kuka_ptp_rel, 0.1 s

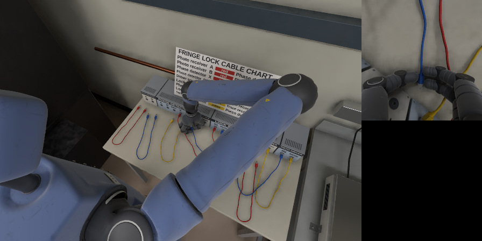R joints 104 26 -124 116 -60 -1 45, 643 -97 2, 0 0 -100, -66 75 0, 9, tips 0 -19 158, 15 10 160, -15 16 160. Torso joints 746. Base. Camera 135 -369 1001, 45 31 -84, 47 -88 -7

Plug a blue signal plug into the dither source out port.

GRIP(0.0)
SET_thumb({thumb_x 0.0, thumb_y 5.9, thumb_z -3.5})
SET_index({index_x 0.0, index_y -4.8, index_z -2.5})
SET_middle({middle_x 0.0, middle_y -4.9, middle_z -2.5})
